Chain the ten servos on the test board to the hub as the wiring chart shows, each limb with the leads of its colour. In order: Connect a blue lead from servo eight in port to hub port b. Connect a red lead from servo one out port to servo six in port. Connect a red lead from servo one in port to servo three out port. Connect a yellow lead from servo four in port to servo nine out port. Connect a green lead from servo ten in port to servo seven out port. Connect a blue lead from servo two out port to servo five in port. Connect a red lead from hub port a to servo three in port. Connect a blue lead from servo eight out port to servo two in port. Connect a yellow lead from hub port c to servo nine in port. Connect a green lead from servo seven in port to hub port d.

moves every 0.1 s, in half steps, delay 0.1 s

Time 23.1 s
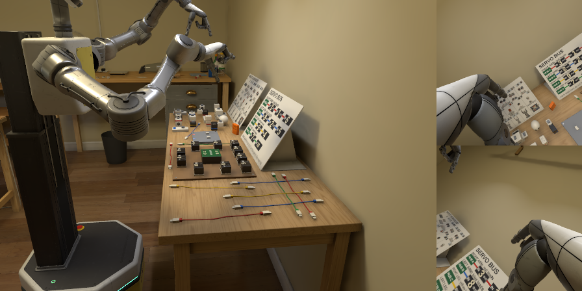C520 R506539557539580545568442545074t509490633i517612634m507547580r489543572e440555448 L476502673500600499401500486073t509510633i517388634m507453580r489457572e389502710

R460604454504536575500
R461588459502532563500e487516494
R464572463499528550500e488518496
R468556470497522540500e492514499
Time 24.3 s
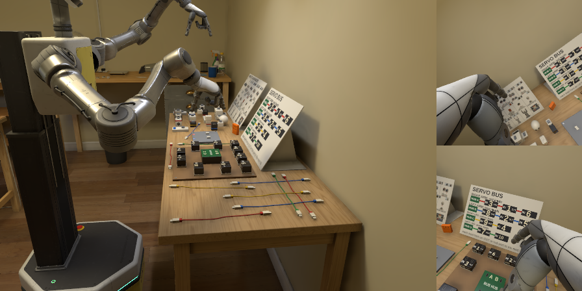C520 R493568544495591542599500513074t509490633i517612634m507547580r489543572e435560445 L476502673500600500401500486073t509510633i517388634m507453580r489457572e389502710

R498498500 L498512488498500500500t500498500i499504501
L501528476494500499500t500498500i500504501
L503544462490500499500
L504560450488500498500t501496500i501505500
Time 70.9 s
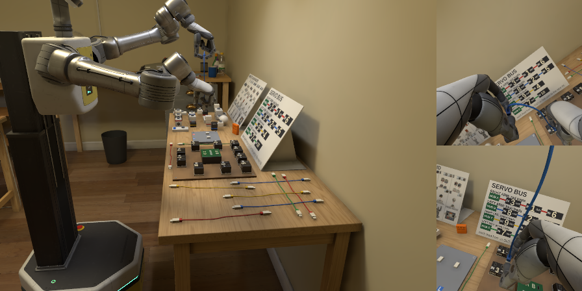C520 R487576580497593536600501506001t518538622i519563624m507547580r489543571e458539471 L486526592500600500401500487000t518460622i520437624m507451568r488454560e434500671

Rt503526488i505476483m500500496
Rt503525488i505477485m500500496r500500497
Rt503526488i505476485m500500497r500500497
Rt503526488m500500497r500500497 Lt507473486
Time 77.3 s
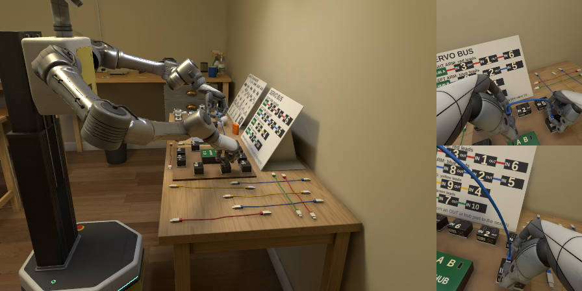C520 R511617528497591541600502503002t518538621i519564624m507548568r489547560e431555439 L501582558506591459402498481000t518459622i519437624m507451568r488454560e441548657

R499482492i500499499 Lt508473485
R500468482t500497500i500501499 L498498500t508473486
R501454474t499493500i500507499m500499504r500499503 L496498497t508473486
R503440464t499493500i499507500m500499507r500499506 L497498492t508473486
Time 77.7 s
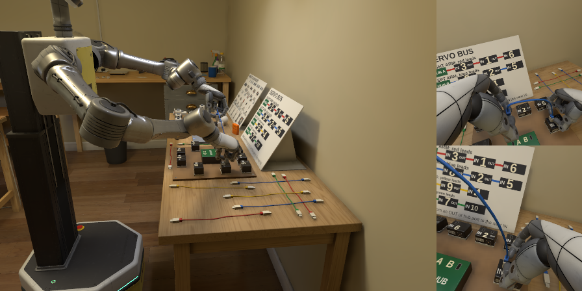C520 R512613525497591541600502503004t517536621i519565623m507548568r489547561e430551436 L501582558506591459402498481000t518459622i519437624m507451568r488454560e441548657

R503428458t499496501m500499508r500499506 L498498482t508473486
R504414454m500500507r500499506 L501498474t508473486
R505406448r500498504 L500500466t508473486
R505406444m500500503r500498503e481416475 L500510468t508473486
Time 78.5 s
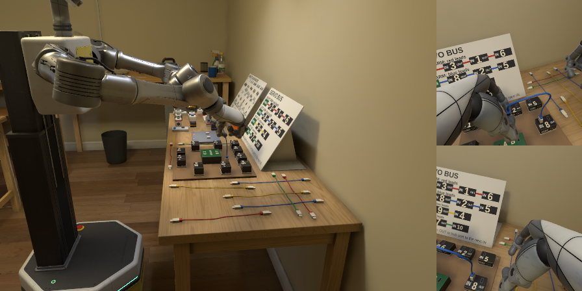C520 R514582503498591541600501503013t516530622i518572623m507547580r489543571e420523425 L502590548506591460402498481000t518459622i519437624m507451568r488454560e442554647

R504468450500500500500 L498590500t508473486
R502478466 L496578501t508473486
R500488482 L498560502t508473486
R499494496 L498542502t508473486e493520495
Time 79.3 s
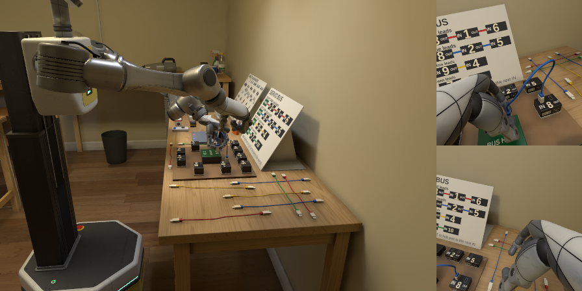C520 R516576493498591541600501503013t516530622i518572623m507547580r489543571e416519423 L502613548506591460402499481000t518459622i519437624m507451568r488454560e438565646

Lt508473486
Lt508473486
L498504500t508473486
L498514498500496500500t508473486
L498520498500494500500t508473486
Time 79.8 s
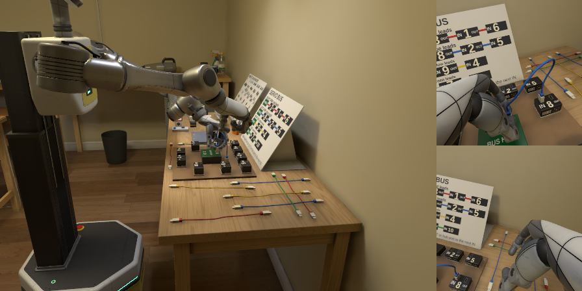C520 R516576493498591541600501503013t516530622i518572623m507547580r489543571e417519423 L502613548506591460402499481000t518459622i519437624m507451568r488454560e438566646

L498518500t508473486
L498514502t508473486
L498516502t508473486
L498516502t508473486
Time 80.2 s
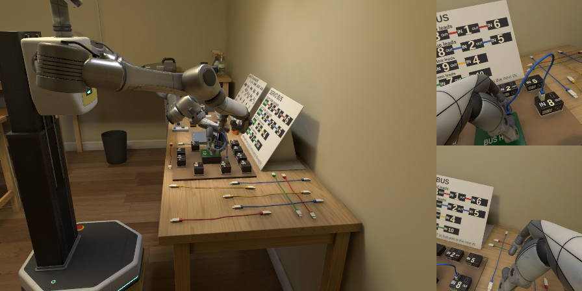C520 R516576493498591541600501503013t516530622i518572623m507547580r489543571e417519423 L502616547508591460402499479000t518459622i519436623m507451568r488454560e437568644

L496516501t508473486i505524486
L496514501t508473486
L496514501t507474487
L496510501t507474487
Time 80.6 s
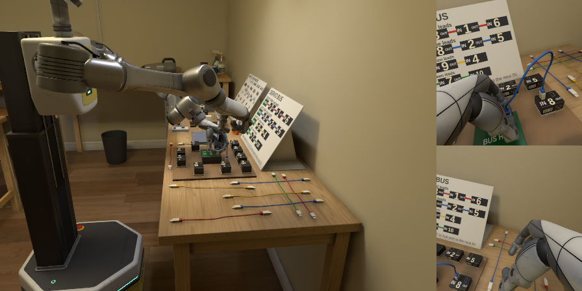C520 R516577493497591541600502503013t516530622i518572623m507547580r489543571e417519423 L502617547508591460402499479000t518459621i519436623m507451568r488454560e437569644

L496512501t507474487
L496514501t507474487
Lt507474487
Lt507474487
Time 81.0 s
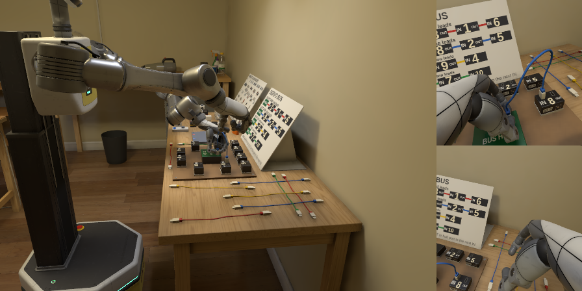C520 R516576493498591541600501503013t516530622i518572623m507547580r489543571e417519423 L502618547508591460402499479000t518459621i519436623m507451568r488454560e437569644

Lt507474487
Lt507474487
L496510501t507474487
L496502501t507474487
L496498501t504486495i503513494
Lt500500499i500501500
Lt500500499i499500500
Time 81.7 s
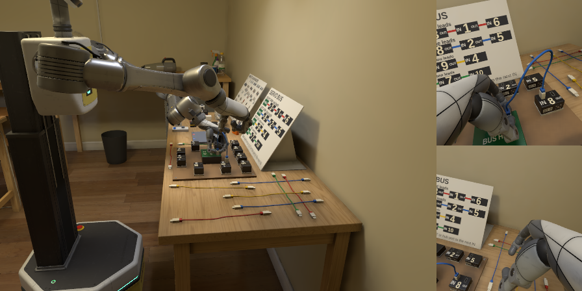C520 R516577493497591541600502503013t516530622i518572623m507547580r489543571e417519423 L502617547508591460402499479000t518460622i519436624m507451568r488454560e437569644

Lt500501500i499500500
L496494503
L497486510i500501499
L496474518t500503500i500498499
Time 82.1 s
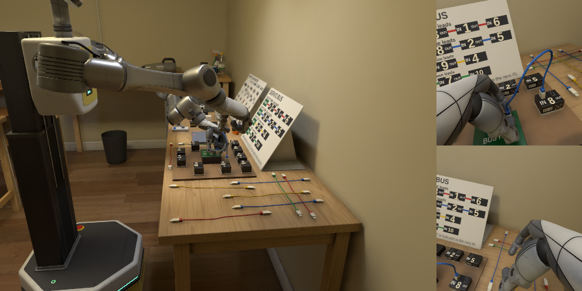C520 R516576493498591541600501503013t516530622i518572623m507547580r489543571e417519423 L502617548507591460402499479002t518461622i518434624m507451568r488454560e437569644

L495462526t498509500i499494499m500501504r500501504
L494448533i499493499m500501506r501503506e506466531
L495436538i500497500m500500506r501503507
L494422544m500500507r500501506
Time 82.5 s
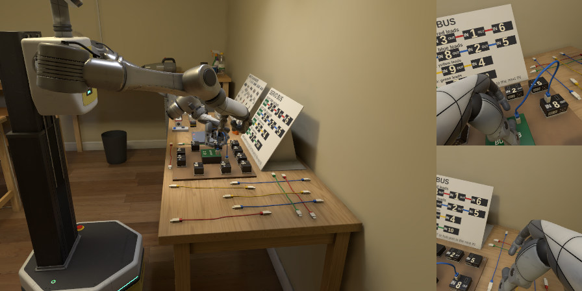C520 R516576493497591541600501503013t516530622i518572623m507547580r489543571e416519423 L501611552508591460402499479012t517468622i518428623m507452571r489455564e437565650

L494414550m500501506r500500505
L492408558m500501505e501442553
L488414563e496440558
L483424570500502502500e485446567
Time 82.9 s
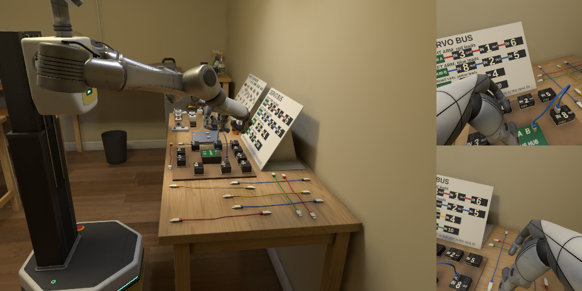C520 R516577493497591541600502503013t516530622i518572623m507547580r489543571e417519423 L500594562508591460402499479013t516470622i518428623m507453579r489457571e437556660

L477436580500504502500e472458575
L474448591t500501500i500499500e461460584
L469460599500504500500
L466466603500506500500
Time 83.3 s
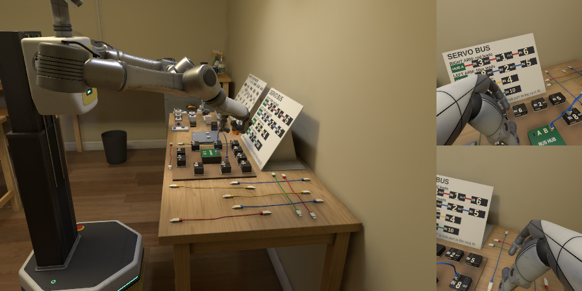C520 R516577493497591541600502503013t516530622i518572623m507547580r489543571e416519423 L496581577507591459402499480013t516470622i518428623m507453580r489457571e432546675

L466468604500506502500
L466466604498506502500t500501500e427460583
L466468604e421452580
L467470597500504500500
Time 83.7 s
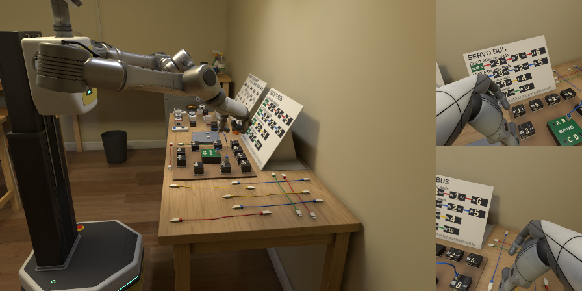C520 R516576493497591541600501503013t516530622i518572623m507547580r489543571e416519423 L490574598506591459401499484015t516471622i518427623m507453580r489457571e418539693

L472472587500504500500i499499500
L477476570500504500500
L484484548
L490492527500502502500
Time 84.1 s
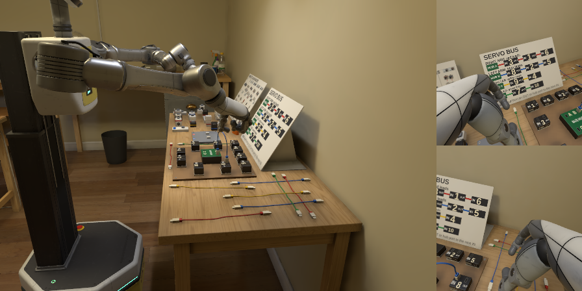C520 R516576493498591541600501503013t516530622i518572623m507547580r489543571e416519423 L484568616505591458401499486016t516472622i517427623m507453580r489457571e403531706

L496496512
hold
hold
hold
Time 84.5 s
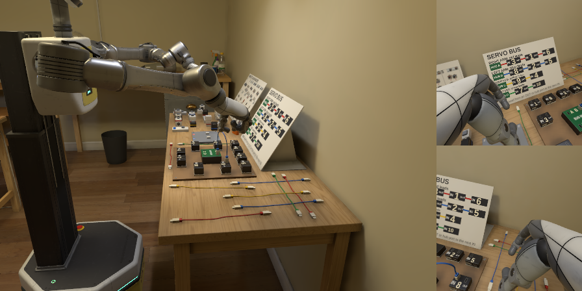C520 R516577493497591541600502503013t516530622i518572623m507547580r489543571e417519423 L483567619504591458401499487016t516472622i517426623m507453580r489457571e400529708

B498497500
B492489500
B483477500
B474466500
B468457499
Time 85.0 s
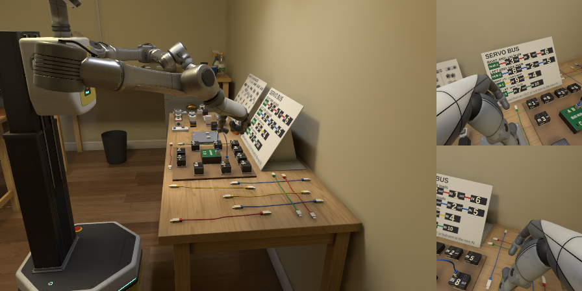C520 R514577490497592540600502503013t516530622i518572623m507547580r489543571e414519418 L481568616504590457401498487016t516472622i517426623m507453580r489457571e397529703

B464451499
B463449499
B465452499
L500500502 B469458499
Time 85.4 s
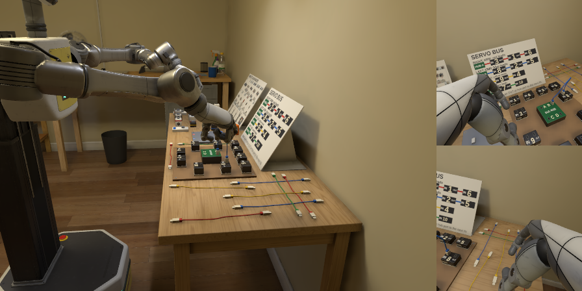C520 R501576467498591541600501503013t516530622i518572623m507547580r489543571e402519398 L469567593504591458401499487016t516472622i517426623m507453580r489457571e386529682

B475466500
B483477500
hold
hold
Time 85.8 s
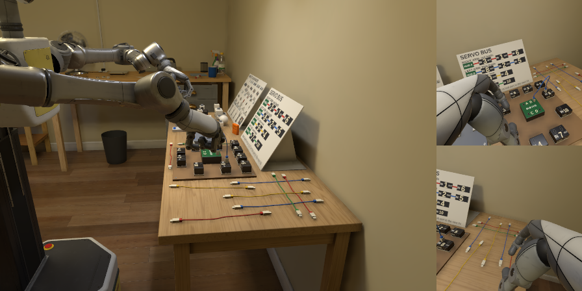C520 R493576451498591541600501503013t516530622i518572623m507547580r489543571e394519382 L460567577504591459401499487016t516472622i517426623m507453580r489457571e378529666

hold
hold
hold
hold
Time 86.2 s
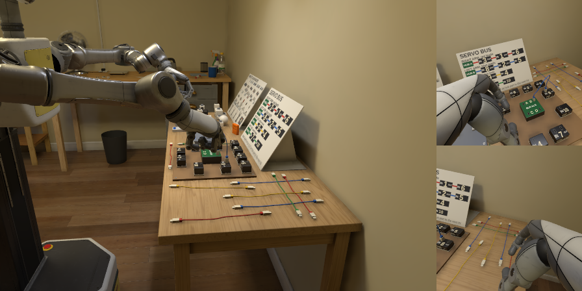C520 R493577452497591541600502503013t516530622i518572623m507547580r489543571e394519382 L461568578504591458401498487016t516472622i517426623m507453580r489457571e378529666

hold
hold
hold
hold
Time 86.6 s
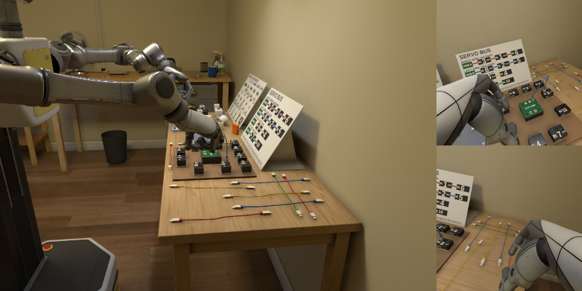C520 R493577451498591541600502502013t516530622i518572623m507547580r489543571e393519382 L461567577504591458401499487016t516472622i517426623m507453580r489457571e378529666

hold
R492496511 L491502509504500501500
R487494524500498500500 L485510522508500501500i500501500
R478490548 L474520541514500502500t500498500i500503500m500500499
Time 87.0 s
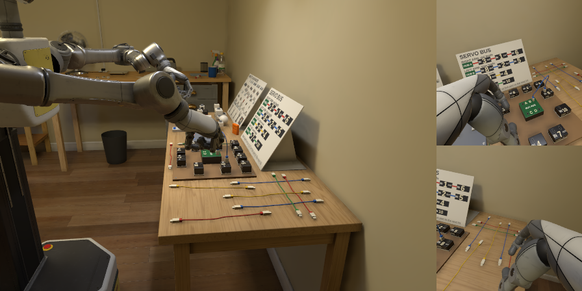C520 R493576452498591541600501502013t516530622i518572623m507547580r489543571e393519382 L460568578504591459401499487016t516472622i517426623m507453580r489457571e377529666

R469486567500496498500t500499500 L464530558520500501500t500499500i500501500m499500500
R461484584500494498500 L454538571526500501500t500498500i500502500
R456482593500494500500i499501500 L451544578530500502500t500499500i500501500m500500501
R455480601502494500500 L452552576530500504500i500501500
